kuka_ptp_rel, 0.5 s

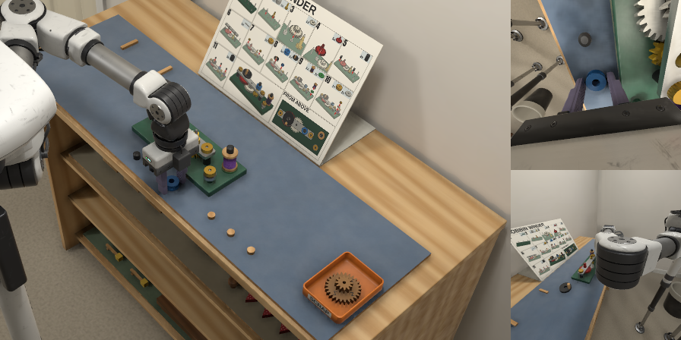R joints -56 94 94 140 90 85 10, 546 -72 22, 0 0 -100, 100 -6 0, 39. Torso joints 596. Base. Camera -184 -929 1235, 53 45 -72, 69 -72 5

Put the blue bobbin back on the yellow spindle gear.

PTP_REL {A1 -0.19, A2 0.07, A3 -0.16, A4 -0.15, A5 -0.19, A6 0.04, A7 0.33}
GRIP(30.6)
